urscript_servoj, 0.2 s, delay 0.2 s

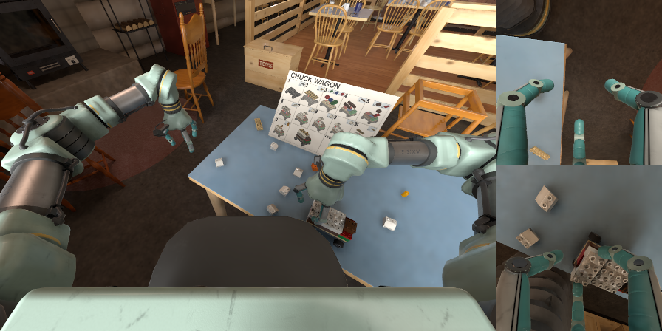R joints 82 50 -91 141 -134 110 -4, 324 -203 811, -1 -1 -100, -52 -86 2, 64, tips 0 -36 145, 38 18 146, -37 18 146. L joints 82 35 -79 76 -136 115 96, 591 251 830, 1 0 -100, -8 100 0, 87, tips 0 52 146, 45 -26 146, -45 -26 146. Torso joints 268. Base. Head 0 52. Camera 101 0 1297, 62 0 -79, 0 -100 0
servoj([1.4347, 0.8753, -1.5938, 2.4554, -2.3348, 1.9113, -0.0613]) # right
rq_move(141) # right
set_thumb([0.000, -0.036, 0.145]) # right
set_index([0.038, 0.018, 0.146]) # right
set_middle([-0.037, 0.018, 0.146]) # right
servoj([1.4263, 0.6175, -1.3837, 1.3241, -2.3815, 2.0031, 1.6781]) # left
rq_move(99) # left
set_thumb([0.000, 0.052, 0.146]) # left
set_index([0.045, -0.026, 0.146]) # left
set_middle([-0.045, -0.026, 0.146]) # left
set_torso([0.268])
set_base([0.000, 0.000, 0.0000])
set_head([-0.0008, 0.9006])

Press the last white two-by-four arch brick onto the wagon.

servoj([1.4261, 0.8857, -1.6023, 2.4612, -2.3452, 1.9033, -0.0698]) # right
rq_move(167) # right
set_index([0.028, 0.016, 0.145]) # right
set_middle([-0.028, 0.016, 0.145]) # right
rq_move(98) # left
set_middle([-0.044, -0.025, 0.146]) # left
set_base([0.000, 0.000, 0.0006])
set_head([0.0016, 0.9001])
